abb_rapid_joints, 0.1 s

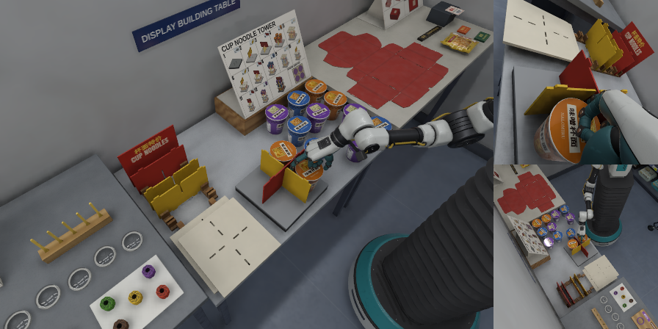R joints 10 16 87 13 -61 5, 505 -346 134, 0 0 -100, 100 -9 0, 60, tips 13 5 124, 20 35 72, 4 125 121, -10 40 66, -22 39 60. Torso joints 430. Base. Camera 858 198 975, -12 -59 -80, -98 21 0
MoveAbsJ [10.3,16.3,87.4,12.9,-60.5,5.3], vmax, fine, tool0;
g_MoveTo 60.4;
Set_thumb [12.7,4.7,124.1];
Set_index [19.8,35.3,72.0];
Set_middle [4.1,125.0,121.4];
Set_ring [-9.7,40.5,65.6];
Set_little [-21.5,39.4,59.5];
Set_torso [430.0];
Set_base [0.0,0.0,0.0];

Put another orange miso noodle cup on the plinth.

MoveAbsJ [10.4,17.3,90.6,13.4,-64.0,6.3], vmax, fine, tool0;
g_MoveTo 60.6;
Set_thumb [12.5,4.6,124.1];
Set_index [19.9,34.9,71.6];
Set_ring [-9.7,40.5,65.7];
Set_little [-21.4,39.1,59.4];
Set_base [-0.1,-0.1,0.0];
